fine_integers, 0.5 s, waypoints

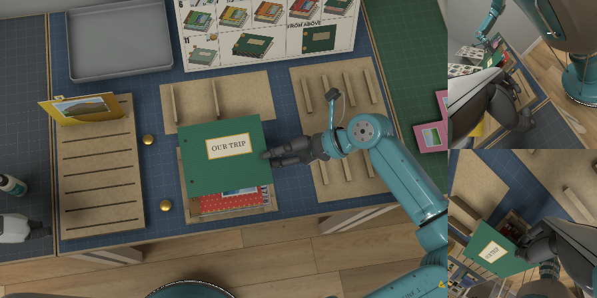R 449 -269 76, -1 99 -10, 0 -10 -99, 0, tips 14 42 123, 21 52 125, 3 53 125. L 345 227 94, 0 0 -100, -1 100 0, 23, tips 16 -20 106, 17 -73 107, 6 -44 74. Base. Camera 199 -143 979, 29 -4 -95, -14 -99 0
44878,-26893,7637,-16743,-103,120,0,1398,4170,12333,2102,5213,12479,337,5343,12496,34517,22653,9360,-150,31394,6,2314,1623,-2027,10635,1653,-7303,10733,650,-4380,7390,0,0,0

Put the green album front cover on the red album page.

41374,-27013,7240,-16739,-36,59,0,2367,8475,9429,1838,2275,10668,528,3662,11475,34518,22660,9359,-150,31393,13,2320,1635,-1989,10678,1643,-7286,10725,652,-4390,7344,2,0,0
